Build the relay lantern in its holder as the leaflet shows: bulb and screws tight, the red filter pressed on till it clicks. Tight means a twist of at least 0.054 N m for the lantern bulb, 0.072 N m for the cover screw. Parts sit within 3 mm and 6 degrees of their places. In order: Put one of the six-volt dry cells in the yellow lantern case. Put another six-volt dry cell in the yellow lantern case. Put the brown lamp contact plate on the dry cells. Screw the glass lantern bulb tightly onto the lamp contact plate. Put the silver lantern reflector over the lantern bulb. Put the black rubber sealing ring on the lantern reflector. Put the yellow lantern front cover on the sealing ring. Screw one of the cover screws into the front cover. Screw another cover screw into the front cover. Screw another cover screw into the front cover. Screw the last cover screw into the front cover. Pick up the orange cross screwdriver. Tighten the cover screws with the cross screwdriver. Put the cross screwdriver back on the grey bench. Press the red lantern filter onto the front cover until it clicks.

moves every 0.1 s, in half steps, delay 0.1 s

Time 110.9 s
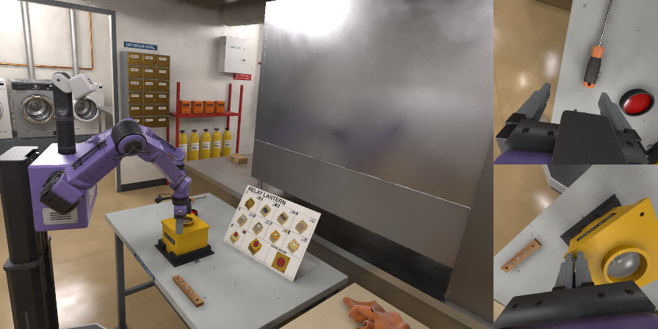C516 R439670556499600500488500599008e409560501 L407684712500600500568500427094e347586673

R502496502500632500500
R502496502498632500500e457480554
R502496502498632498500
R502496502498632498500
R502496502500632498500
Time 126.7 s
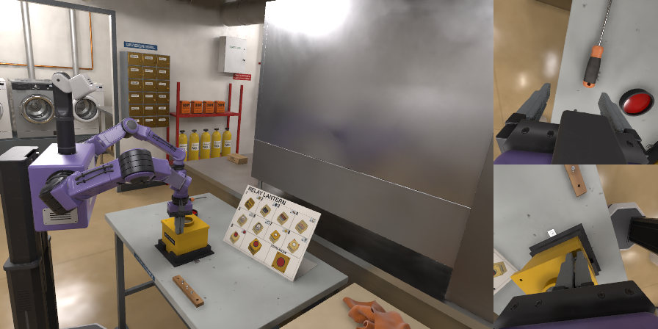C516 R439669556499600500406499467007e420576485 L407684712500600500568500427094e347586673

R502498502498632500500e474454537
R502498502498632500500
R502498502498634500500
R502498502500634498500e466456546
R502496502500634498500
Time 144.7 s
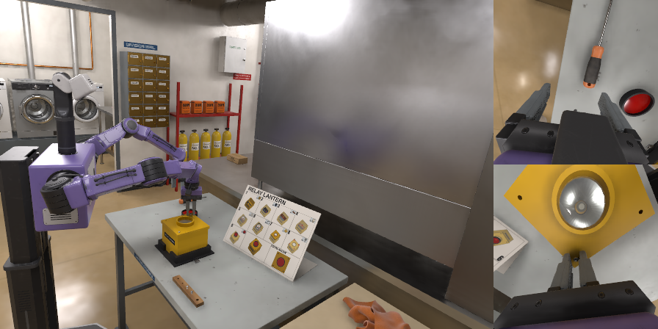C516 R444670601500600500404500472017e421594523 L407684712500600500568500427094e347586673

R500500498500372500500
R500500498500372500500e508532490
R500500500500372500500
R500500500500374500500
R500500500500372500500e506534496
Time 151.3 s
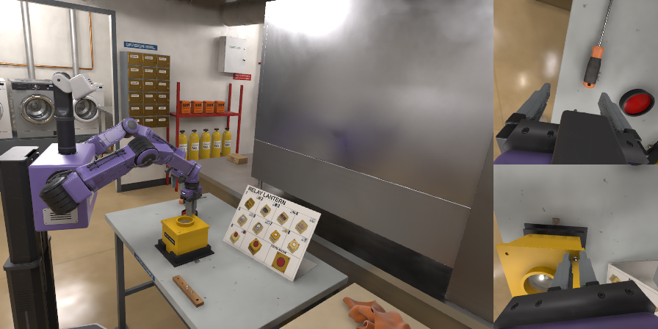C516 R444669601500600499551500586017e410579533 L407684712500600500568500427094e347586672

R500500498500372502500
R500500498500372500500e527526477
R500500500500372500500
R500500500500372500500
R500500500500372500500e521528481
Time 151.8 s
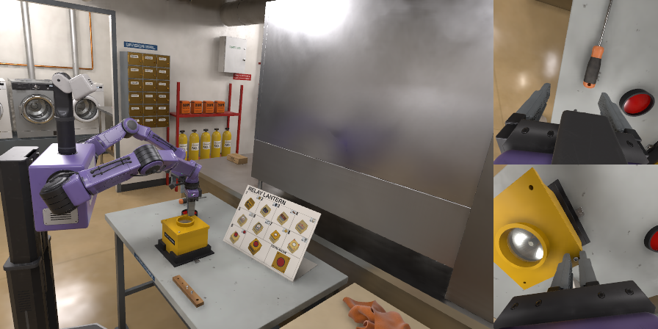C516 R444669601500600500455500589017e416585527 L407684712500600500568500427094e347586672

R500500500500372500500
R500500498500372500500
R500500498500372500500e517530485
R500500500500372500500
R498500500500372500500e515534485
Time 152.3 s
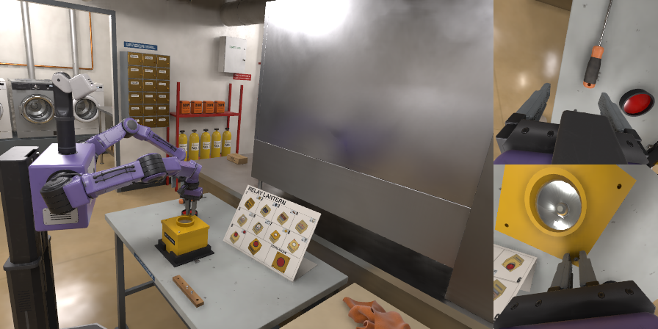C516 R444669601500600500401500511017e420591523 L407684712500600500568500427094e347586672

R500500500500372500500
R500500498500372500500e513534489
R500500500500372500500
R500502500500372500500e508534490
R500502500500372500500
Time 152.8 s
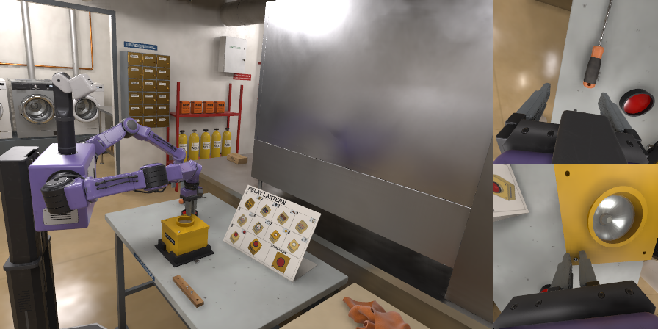C516 R444669601500600500437500423017e423599521 L407684712500600500568500427094e347586672

R500500500500372500500e506534494
R500500500500372500500
R498500500500372500500e504532494
R500500498500372500500
R500500498500372500500e504532498
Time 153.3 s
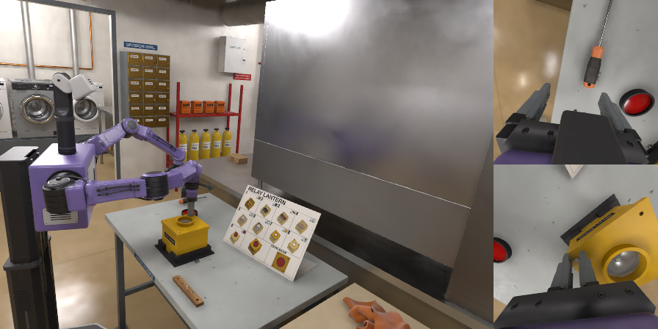C516 R444669601500600500530500405017e424606520 L407684712500600500568500427094e347586672

R500500500500372500500
R500500500500372500500e500534498
R500500500500372500500
R498500500500372502500
R498500500500380502500e498524502
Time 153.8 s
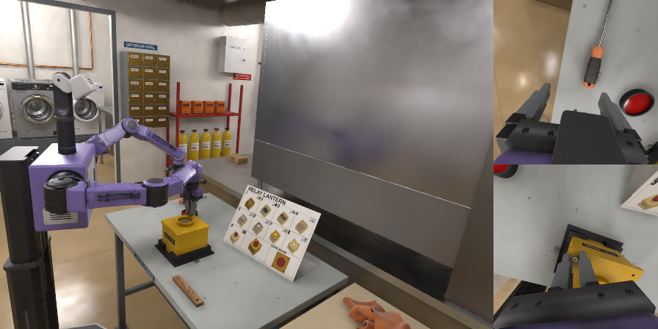C516 R444669601500600500596500474017e424612519 L407684712500600500568500427094e347586672

R500500500500416500500
hold
R500500500500488500500
hold
hold
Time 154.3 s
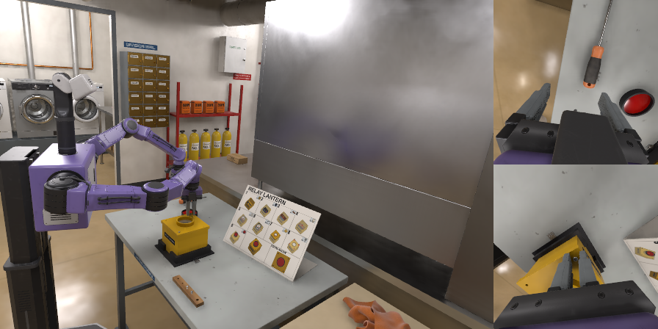C516 R444669601500600500595500530017e424616519 L407684712500600500568500427094e347586672

R500500500500504500483
R500500498500514500500
R500500498500550500500
R500500498500590500500e502482500
R500500498500618498500
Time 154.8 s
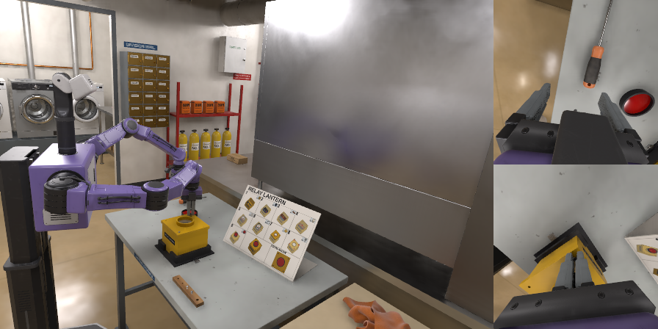C516 R444669601500600500598500520008e424615519 L407684712500600500568500427094e347586672

R500498498500628498500e502478502
R500498498500628498500
R500498498500628500500
R500498498500628500500e500472506
R500498498498628500500
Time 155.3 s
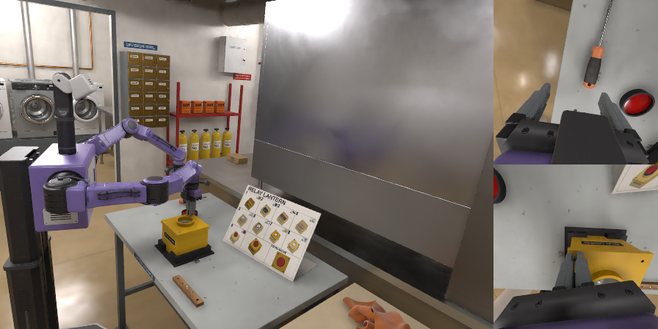C516 R444669601500600500573500432008e424609519 L407684712500600500568500427094e347586672

R500498498498628500500
R500498498498628498500e496472508
R500498498500628498500
R500498498500628498500
R500498498500628500500e494470508
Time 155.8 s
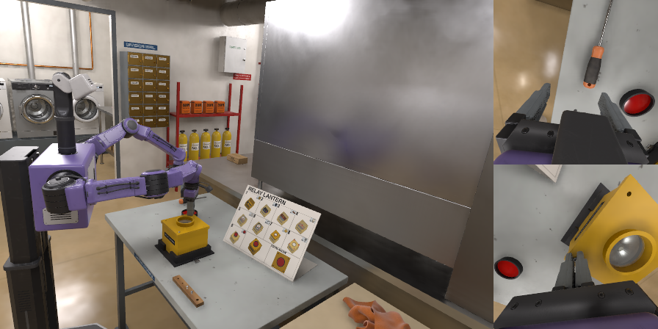C516 R444670601500600500483500401008e424603520 L407684712500600500568500427094e347586672

R500498498500628500500
R500498498498628500500
R500498498498628500500e487468513
R500498498498628500500
R500498498500628500500
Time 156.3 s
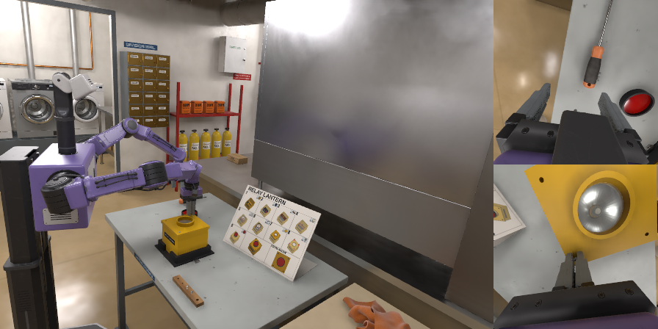C516 R444670601500600500408500461008e422595522 L407684712500600500568500427094e347586672

R500496498500628500500e487470513
R500496498500628498500
R500496500500628498500
R500496500500630498500e481470517
R500496500500628500500
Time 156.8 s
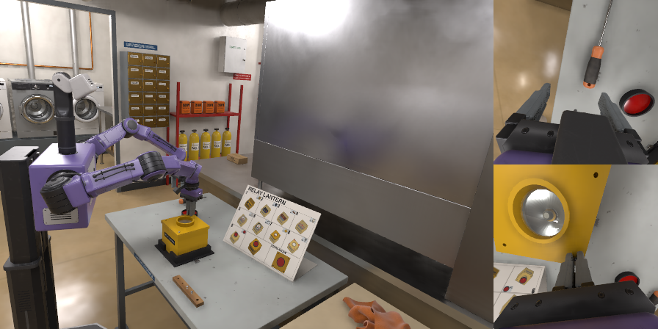C516 R444670601500600500417500556008e418588525 L407684712500600500568500427094e347586672

R500496500500628500500
R500496500500628500500
R500496500500628500500e475474521
R500496500500628498500
R500496500500628498500
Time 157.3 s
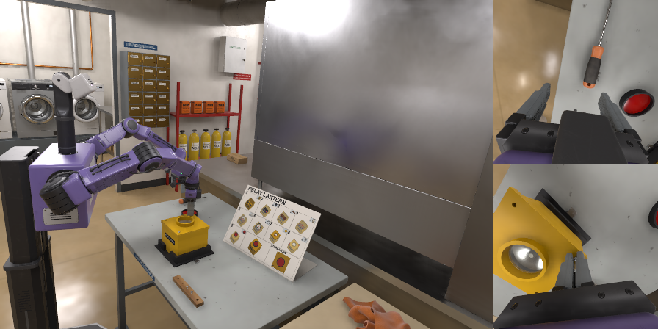C516 R444670601499600500502500600008e413582530 L407684712500600500568500427094e347586672

R500496500500628498500e473480521
R500496500500628500500
R500496500500628500500
R500496500500620500500
R500494500500584498500
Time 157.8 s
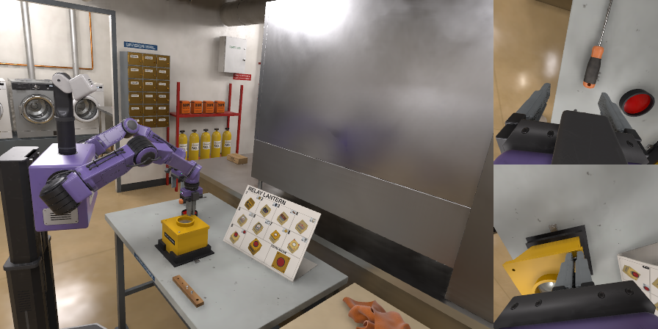C516 R444670601499600500585501553008e407578535 L407684712500600500568500427094e347586672

R500494500500542498500
hold
hold
hold
R500494500500496500514
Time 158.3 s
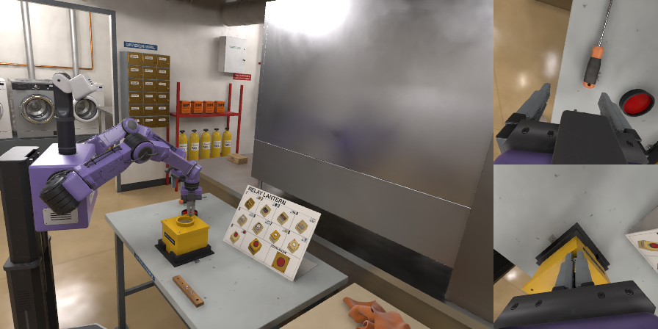C516 R444670601500600500598500518008e404577537 L407684712500600500568500427094e347586672

R500494500500486500509
R498500500500450500500e517506487
R500502498500410500500
R500502498500382500500
R502500498500374500500
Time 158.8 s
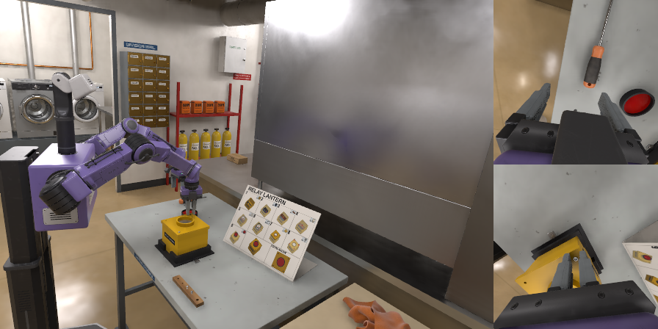C516 R444669601500600500590500543017e406577535 L407684712500600500568500427094e347586672

R498502500500372500500e531522476
R498500500500372500500
R500500500500372500500
R502500498498372500500e527526477
R500500498498372500500
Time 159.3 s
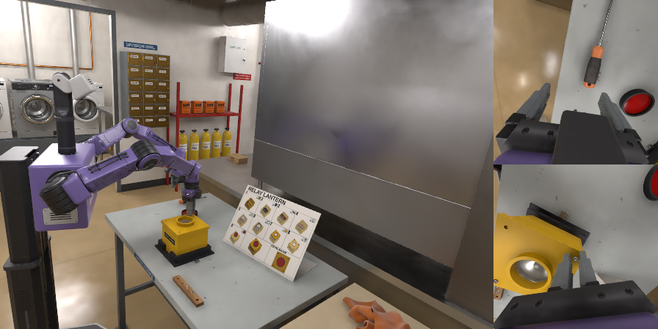C516 R444669601500600500513500599017e413581530 L407684712500600500568500427094e347586672

R498500498500372500500
R500500500500372502500e523532481
R500500500500372500500
R500502500500372500500
R500500500500374500500e517530485
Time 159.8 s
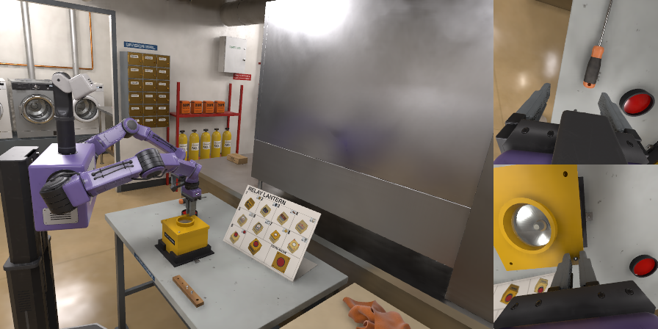C516 R444669601500600500424500565017e418588525 L407684712500600500568500427094e347586672

R498500500500372500500
R500500500500372500500
R500500498500372500500e515534487
R500500498500372500500
R500500498500372500500
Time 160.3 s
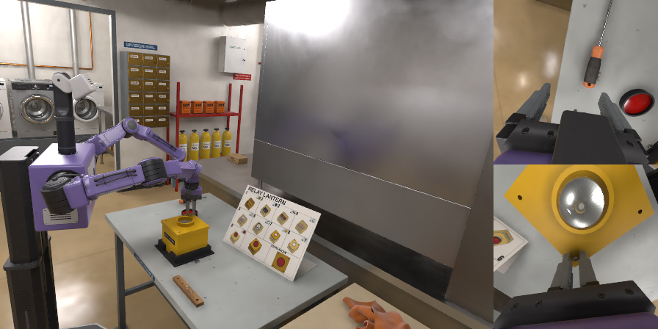C516 R444669601500600500404500472017e421594522 L407684712500600500568500427094e347586672

R500500500500372500500e508530490
R500500500500372500500
R500500500500372500500e508538494
R500502500500372500500
R500502500500372500500
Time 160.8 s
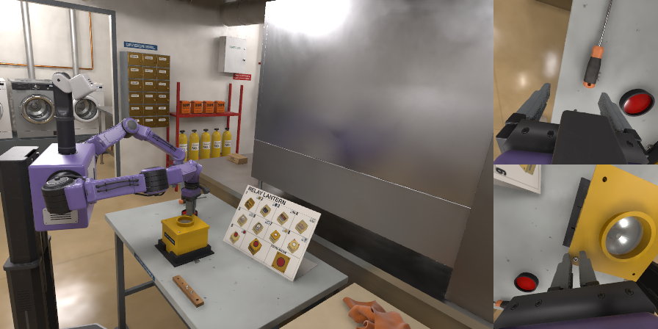C516 R444669601500600500472500404017e424602520 L407684712500600500568500427094e347586672

R500500500500372500500e504532498
R498500500500372500500 Le498502502
R500500500500372500500
R500502498500372500500
R500498500500372500500
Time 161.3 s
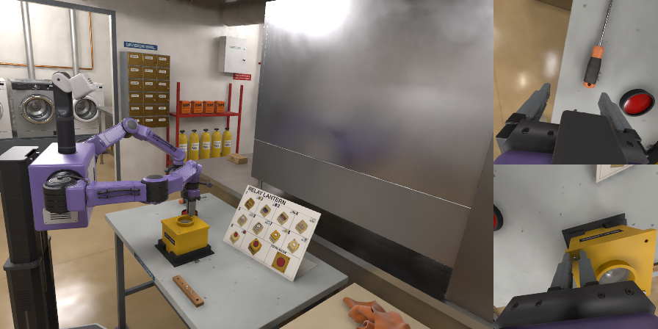C516 R444669601500600500565500424017e424609519 L407684712500600500568500427094e347586673

R500500500500372500500e500524500
R498500500500372502500
R500500500500380502500e496532498
R500500500500416500500
R500500500500458500500
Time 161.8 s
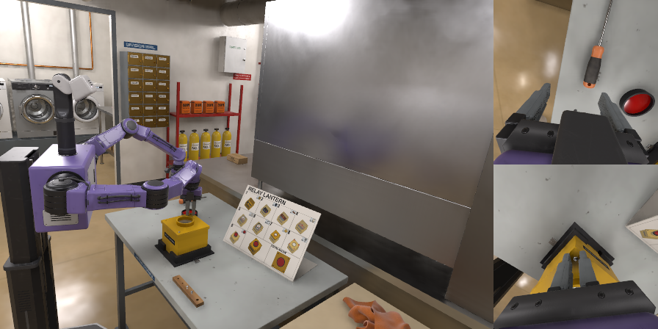C516 R444669601500600500599500512017e424615519 L407684712500600500568500427094e346587673

hold
hold
hold
R500502498
R500504498
hold
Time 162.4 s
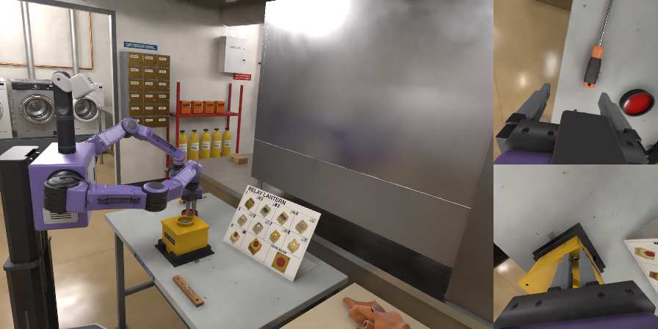C516 R444669601500600500595500530017e424616519 L407684712500600500568500427094e347586673

hold
hold
R500500500500504500483
R500500500500514500500
R500500500500552500500
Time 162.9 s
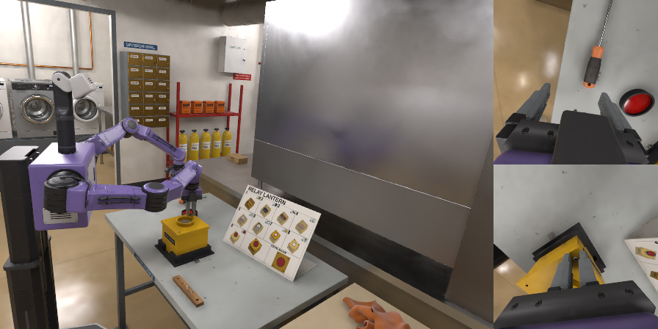C516 R444670601500600499596500529008e424616519 L407684712500600500568500427094e347586673

R500500500500592500500e502484500
R500500500500620500500
R500498500500630498500
R500498500500632498500e502470500
R500498500500632498500
